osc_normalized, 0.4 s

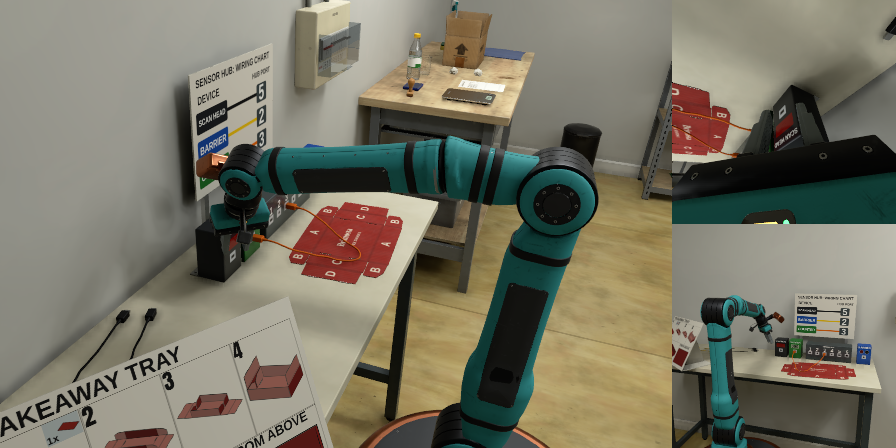R 310 -490 119, -11 -39 -92, 97 -24 -1, 34. Base. Camera 893 516 767, -58 -68 -45, -77 63 5

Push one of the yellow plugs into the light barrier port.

[0.549, 0.254, -0.010, -0.015, -0.002, -0.295, 0.38, 0.000, 0.000, 0.000]
